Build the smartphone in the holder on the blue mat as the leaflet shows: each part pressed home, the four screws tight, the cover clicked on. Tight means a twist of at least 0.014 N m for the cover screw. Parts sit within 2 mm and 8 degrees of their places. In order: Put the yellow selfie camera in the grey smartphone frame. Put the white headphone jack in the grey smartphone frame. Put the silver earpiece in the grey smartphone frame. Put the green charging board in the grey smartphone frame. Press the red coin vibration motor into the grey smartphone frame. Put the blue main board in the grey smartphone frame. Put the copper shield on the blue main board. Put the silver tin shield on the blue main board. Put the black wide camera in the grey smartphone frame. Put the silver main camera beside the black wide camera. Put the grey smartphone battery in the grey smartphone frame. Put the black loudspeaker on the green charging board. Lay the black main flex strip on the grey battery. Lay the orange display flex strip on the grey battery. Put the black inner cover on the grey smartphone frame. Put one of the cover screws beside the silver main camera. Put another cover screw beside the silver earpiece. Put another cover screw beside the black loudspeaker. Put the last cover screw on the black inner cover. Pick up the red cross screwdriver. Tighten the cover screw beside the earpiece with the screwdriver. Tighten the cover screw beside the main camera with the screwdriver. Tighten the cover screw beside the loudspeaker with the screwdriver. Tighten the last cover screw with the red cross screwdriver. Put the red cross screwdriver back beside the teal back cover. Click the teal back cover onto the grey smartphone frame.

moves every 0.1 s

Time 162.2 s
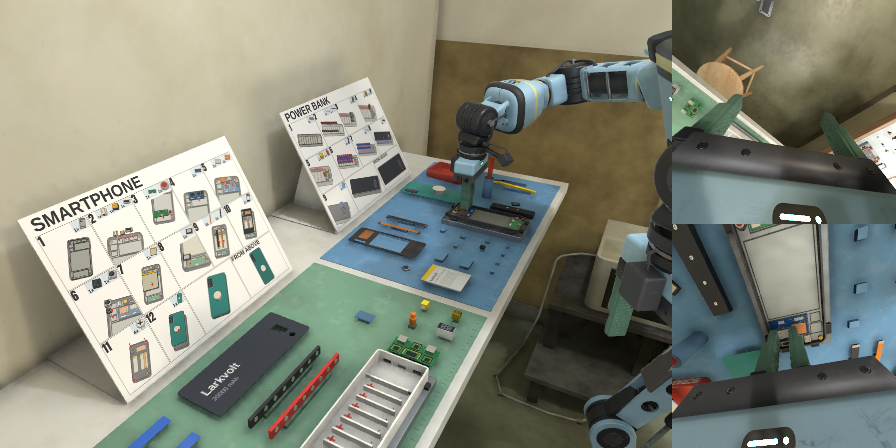C528 R579645543500600500449500414015e647578579 L578599353500600500507500400110e626558294

hold
hold
R499500500
hold
R499501500
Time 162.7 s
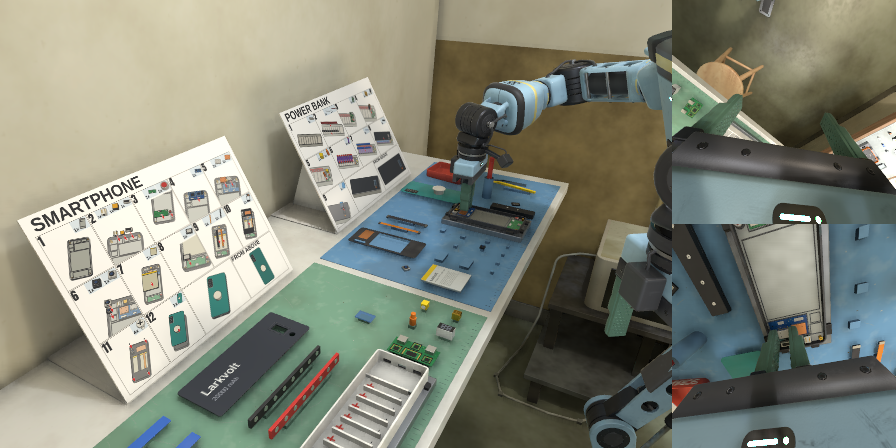C528 R579646543500600500449500414015e646578578 L578599353500600500507500400110e626558294

hold
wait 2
R500500500501500500503
hold
hold
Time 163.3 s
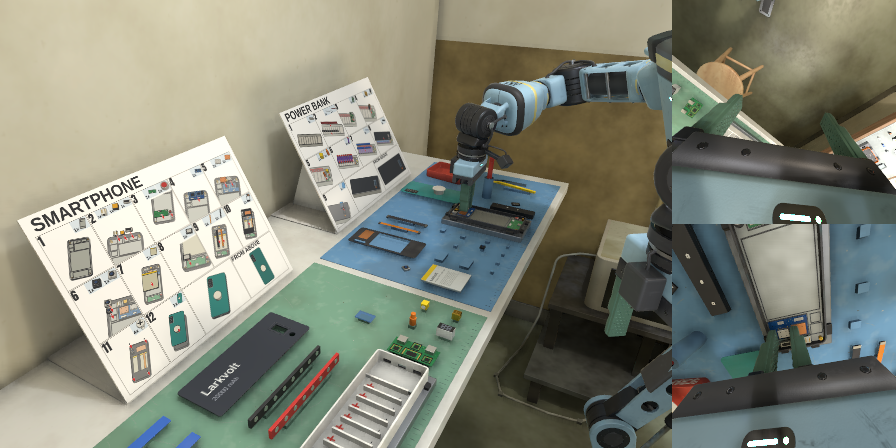C528 R579646543500600501449501414018e646578578 L578599353500600500507500400110e626558294

hold
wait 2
R500499500500500500496
R500498499
R500498499500500500496
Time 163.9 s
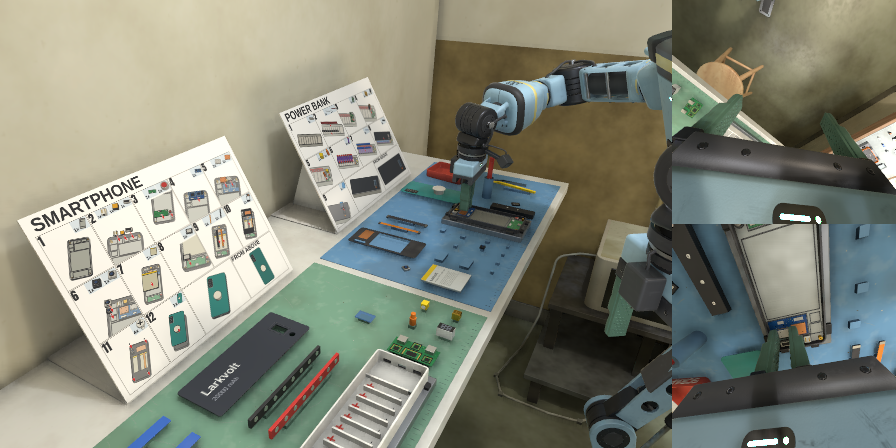C528 R579645543500600501449501414015e646578578 L578599353500600500507500400110e626558294

R500499498
R500501499499500500496
R500503500500500500505
R500503500
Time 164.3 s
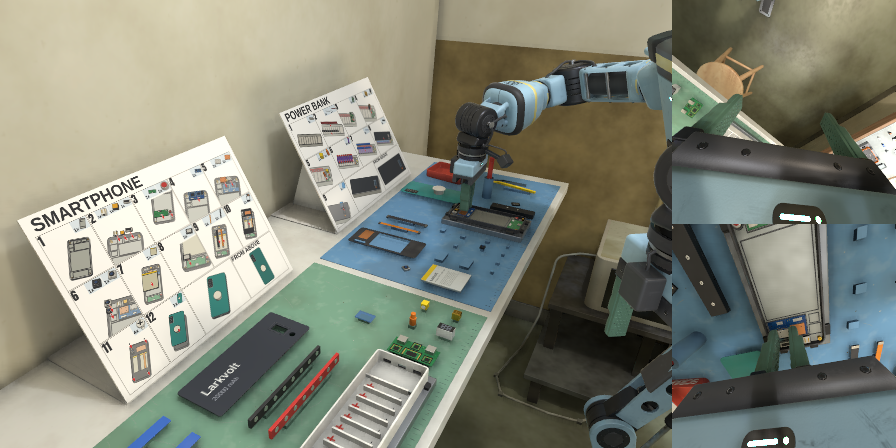C528 R579646543500600501449500414015e646578578 L578599353500600500507500400110e626558294

R500503499
R500503499
R500504500
R500505500
R500506499
hold
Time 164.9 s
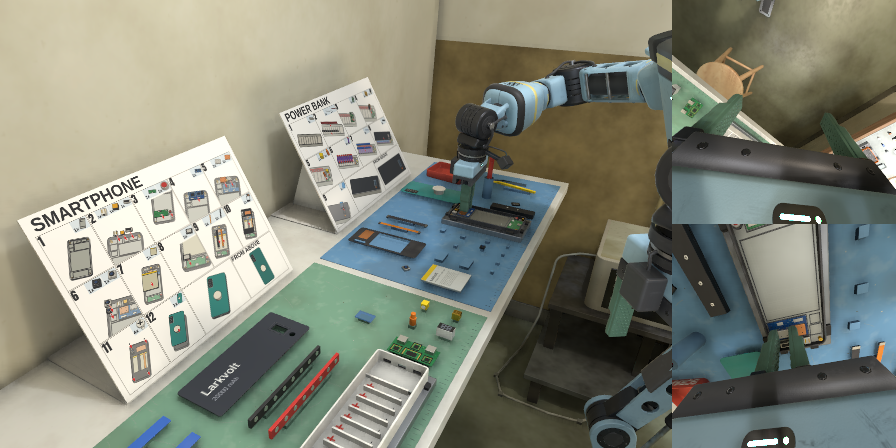C528 R579646543500600501449501414014e646579578 L578599353500600500507500400110e626558294

hold
R500505500
R500503500
R500502500
R499501500500500500514
R499501499500500500504
hold
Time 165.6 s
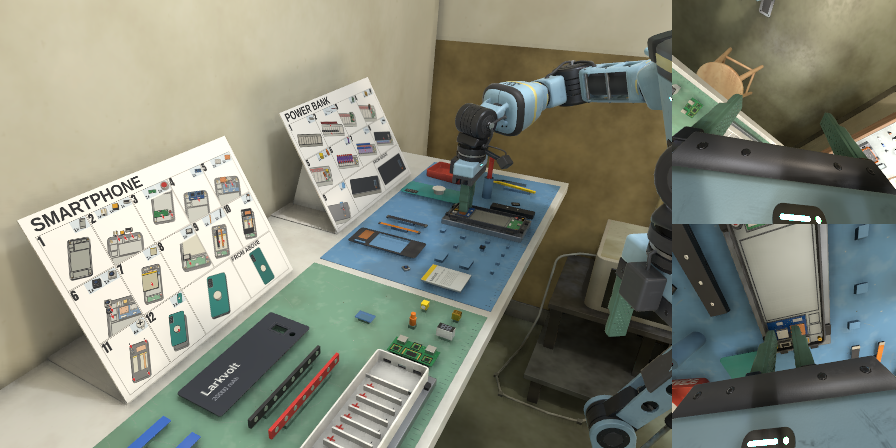C528 R578646543500600501449500414021e646579578 L578599353500600500507500400110e626558294

hold
R501501501
R501500501
hold
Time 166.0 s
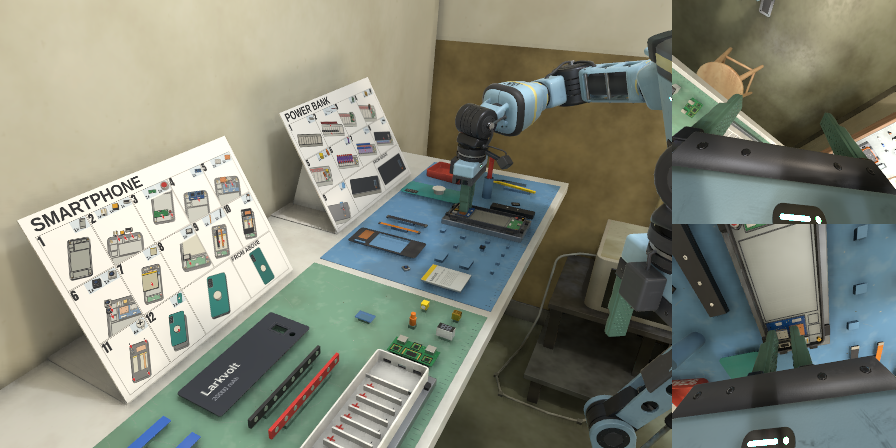C528 R579646543500600501449500414019e646579578 L578599353500600500507500400110e626558294

R500498500
hold
hold
hold
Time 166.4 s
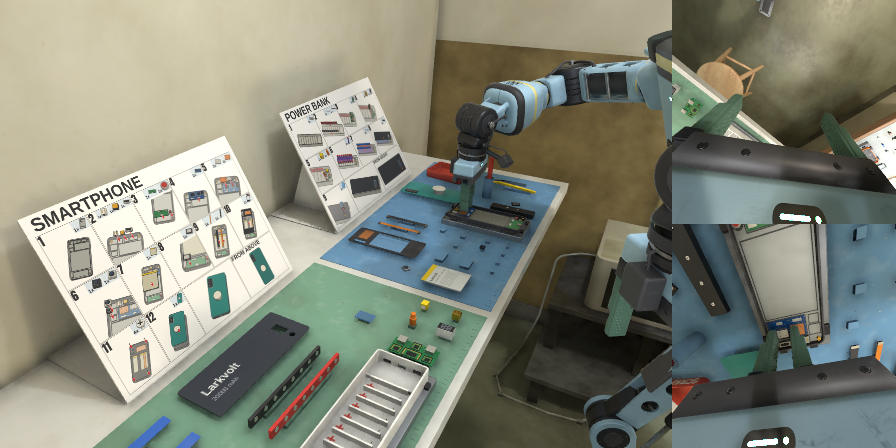C528 R579645543500600501449500414019e646578578 L578599353500600500507500400110e626558294

R500499500500500500496
hold
R500499500500500500496
R500500500
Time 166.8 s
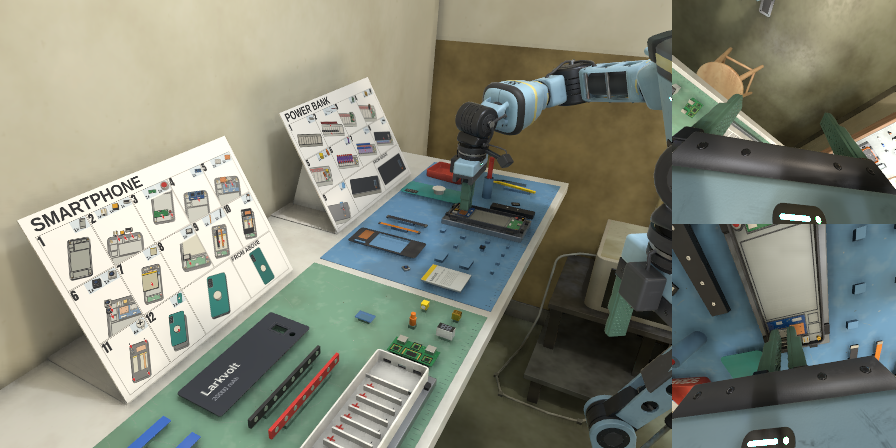C528 R579645543500600501449501414010e646578578 L578599353500600500507500400110e626558294

R500500500500500500497
hold
R500500500500500500497
hold
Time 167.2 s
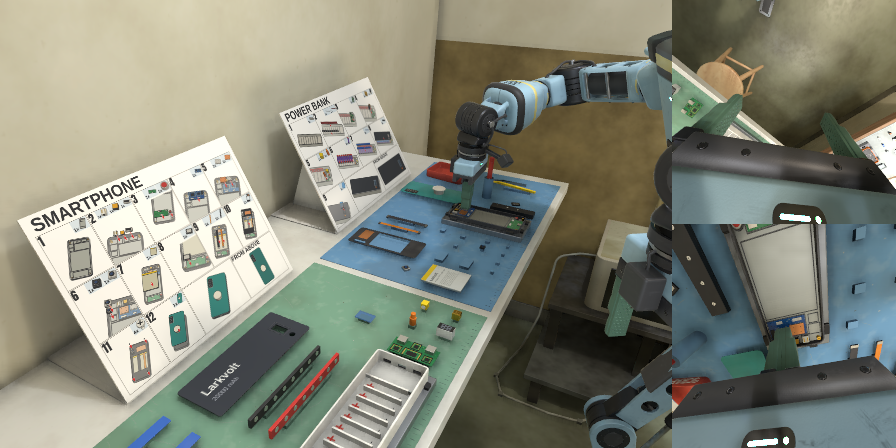C528 R579645543500600501449501414000e646578578 L578599353500600500507500400110e626558294

hold
hold
R501500501
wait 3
R500501500
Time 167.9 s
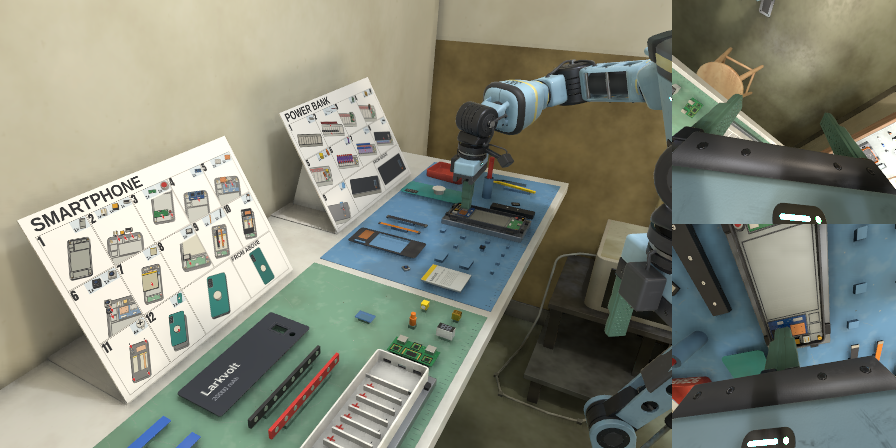C528 R579645543500600501449500414000e646578578 L578599353500600500507500400110e626558294

R500503500
R500503499
R500502499
R500503500
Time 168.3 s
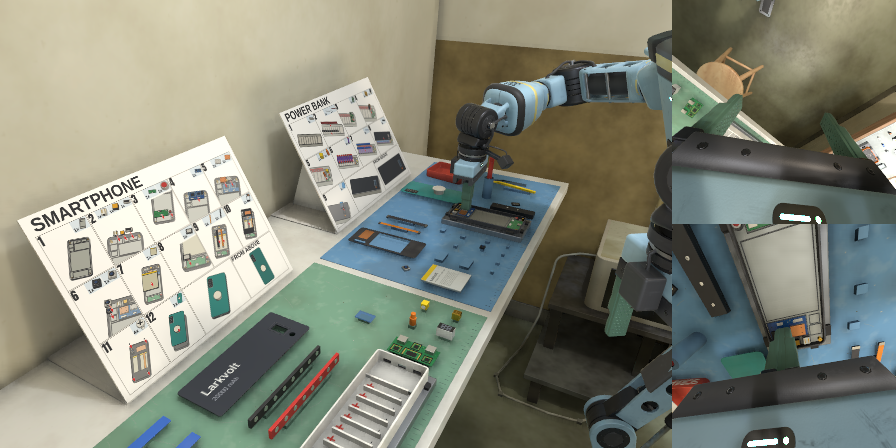C528 R579646543500600501448501414000e646578578 L578599353500600500507500400110e626558294

hold
R500504500
hold
R500505500
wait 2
R500503500
R500502500
R500501500
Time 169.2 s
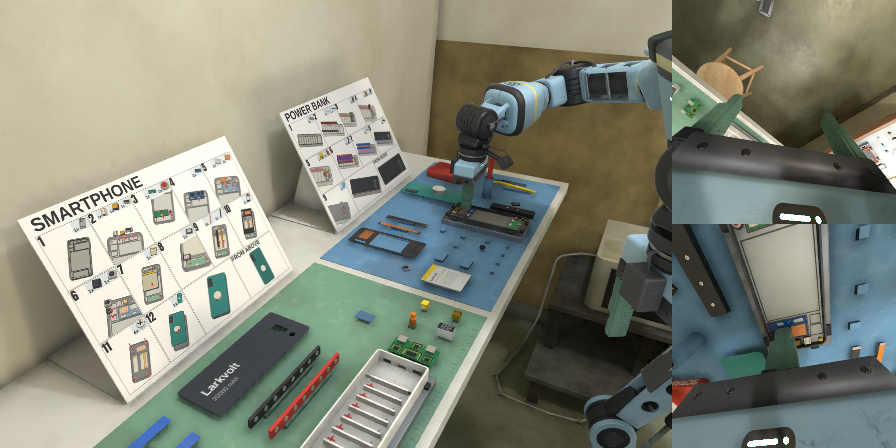C528 R579646543500600501449501414000e646579578 L578599353500600500507500400110e626558294

R500499500
R500499499
R499499499
R499500499
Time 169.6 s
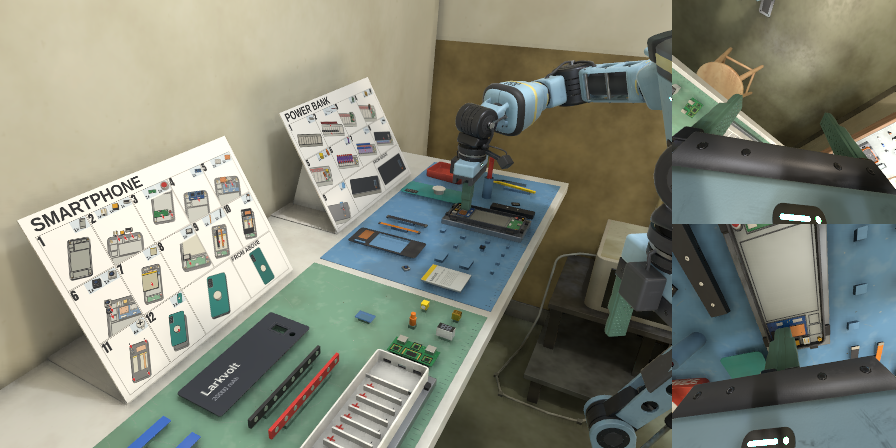C528 R579646543500600501449501414000e646579578 L578599353500600500507500400110e626558294

R499501499e498497500
R499503499
R499503500
R500504500
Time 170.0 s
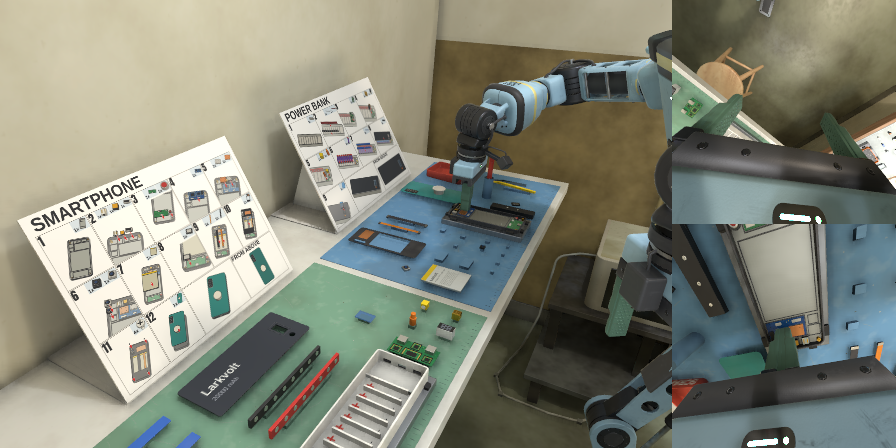C528 R578646542500600501449501414000e645578578 L578599353500600500507500400110e626558294

R500505500
R500506500
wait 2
R500505500
R500503500
R500502500
R500501500
hold
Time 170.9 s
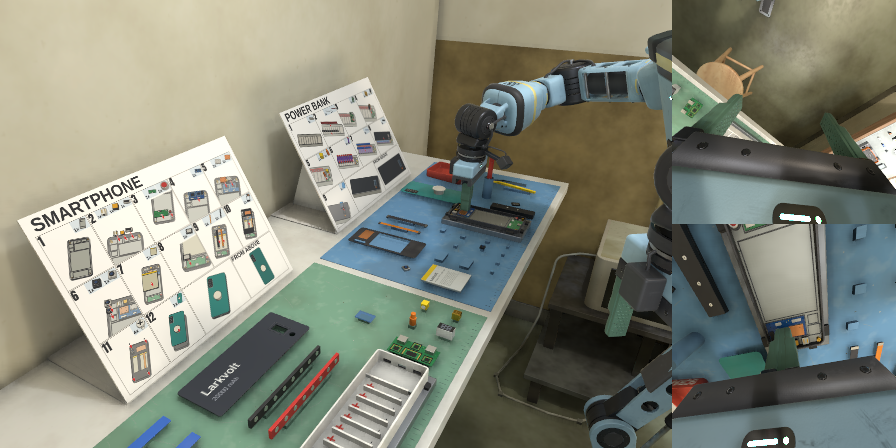C528 R578646542500600501449501414000e645578578 L578599353500600500507500400110e626558294

hold
R500500500
R500499500
R500496500
R500494499
R501492498500501500500
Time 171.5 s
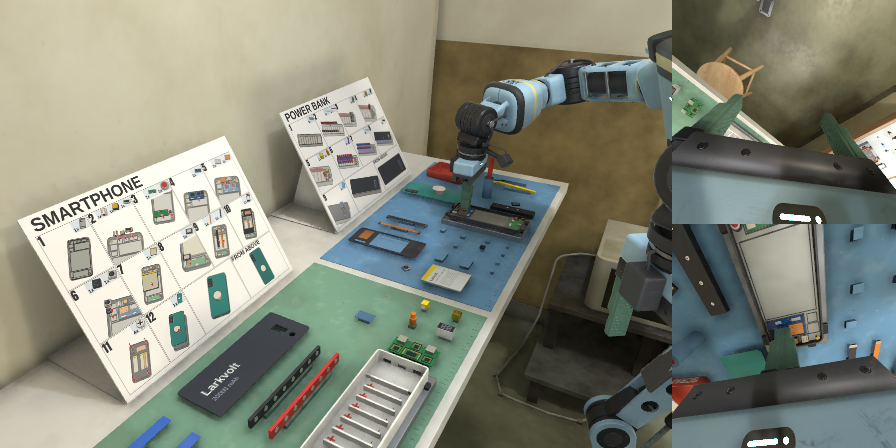C528 R578644542500600501449500414000e645577578 L578599353500600500507500400110e626558294

R501491497500503500500
R500492493500508500500
R500494489500514500500
R500497486499516500500
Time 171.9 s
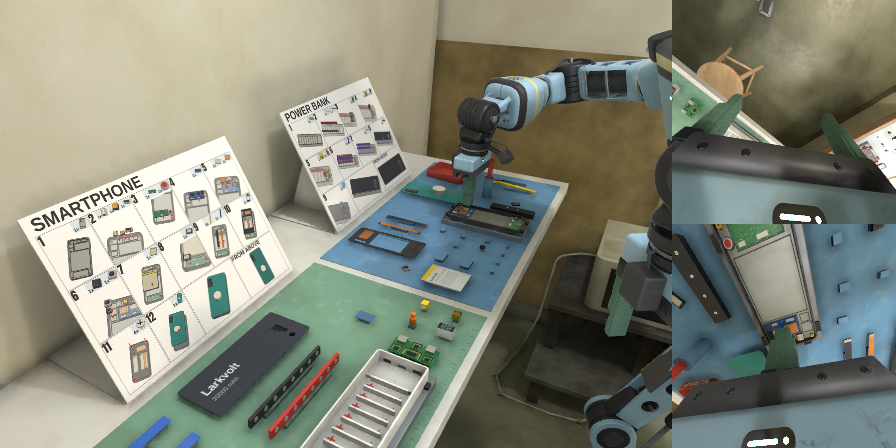C528 R579641539500600501438500421000e645577578 L578599353500600500507500400110e626558294

R500500485499516500520
R501501486500516500500
R501500486500516500500
R500500486500516499500
